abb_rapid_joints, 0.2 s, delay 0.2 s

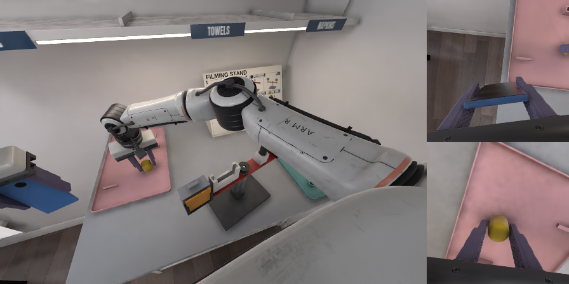R joints 92 -8 -110 52 -84 69 -127, 567 66 889, 17 2 -99, -13 99 0, 43. L joints 92 62 -83 115 -98 90 -120, 468 285 1012, 24 3 -97, 13 -99 0, 71. Torso joints 391. Base. Head -25 45. Camera 144 -34 1362, 64 -30 -71, -42 -91 0
T_ROB_R: MoveAbsJ [91.6,-8.3,-110.3,52.4,-84.1,68.8,-126.5], vmax, fine, tool0;
T_ROB_R: g_MoveTo 43.3;
T_ROB_L: MoveAbsJ [92.1,61.7,-83.4,115.0,-97.7,90.4,-119.7], vmax, fine, tool0;
T_ROB_L: g_MoveTo 71.3;
Set_torso [390.9];
Set_base [0.0,0.0,0.0];
Set_head [-24.9,45.0];

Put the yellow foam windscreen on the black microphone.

T_ROB_R: g_MoveTo 35.3;
T_ROB_L: MoveAbsJ [92.1,61.7,-83.4,115.0,-97.7,90.5,-119.7], vmax, fine, tool0;
T_ROB_L: g_MoveTo 61.1;
